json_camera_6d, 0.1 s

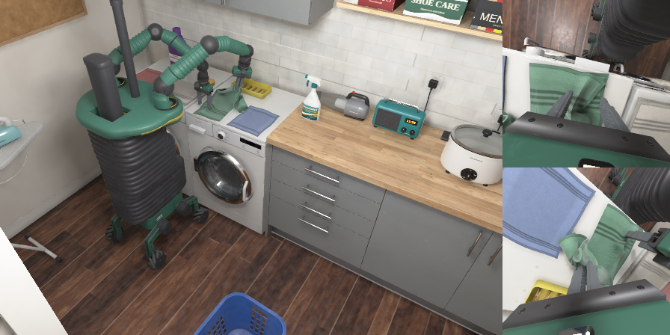R -81 -489 2387, -23 63 74, -96 0 -29, 6. L -291 -394 2434, -3 75 66, -84 -38 39, 61. Base. Camera 2205, 1 -75 -66
{"right": {"position": [-0.081, -0.489, 2.387], "rotation": [0.187, 0.775, -0.604, -0.956, 0.002, -0.293], "gripper": 0.006}, "left": {"position": [-0.291, -0.394, 2.434], "rotation": [-0.541, 0.547, -0.639, -0.841, -0.380, 0.386], "gripper": 0.061}, "base": [0.000, 0.000, 0.000]}

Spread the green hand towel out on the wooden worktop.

{"right": {"position": [-0.081, -0.489, 2.387], "rotation": [0.189, 0.775, -0.603, -0.956, 0.004, -0.294], "gripper": 0.006}, "left": {"position": [-0.289, -0.374, 2.448], "rotation": [-0.541, 0.548, -0.638, -0.841, -0.379, 0.387], "gripper": 0.061}, "base": [0.000, 0.000, 0.000]}
